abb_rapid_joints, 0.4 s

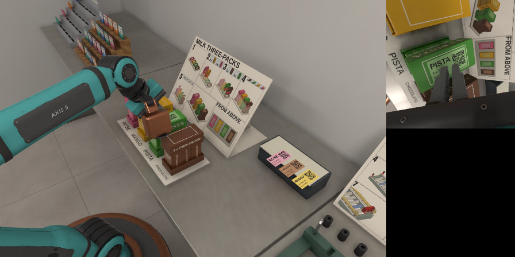R joints -24 -38 128 -13 60 115, 381 91 158, 53 2 -85, 85 3 53, 7. Base. Camera 80 -555 694, 42 64 -64, 84 -54 0
MoveAbsJ [-23.6,-37.8,127.9,-13.2,60.4,115.0], vmax, fine, tool0;
g_MoveTo 6.6;
Set_base [0.0,0.0,0.0];

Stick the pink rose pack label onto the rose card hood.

MoveAbsJ [-19.2,-38.0,126.4,-10.8,59.8,110.0], vmax, fine, tool0;
g_MoveTo 8.3;
Set_base [0.1,-0.1,0.0];
